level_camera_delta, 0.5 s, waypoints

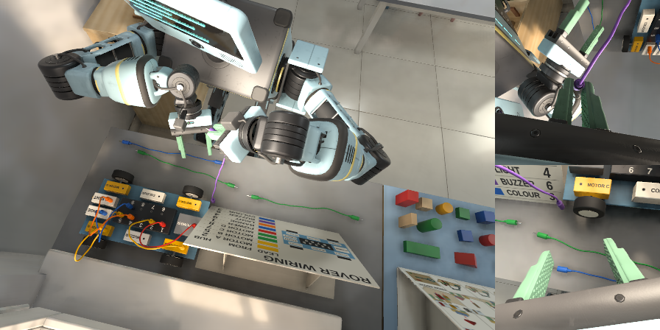R -118 695 334, 7 86 -51, -99 0 -14, 65. L -47 514 298, -61 68 42, -57 1 -82, 12. Base. Camera 1565, 4 92 39, 100 -5 0

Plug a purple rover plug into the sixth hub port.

R591521505500484500500 L498404502509499515488 B500500500
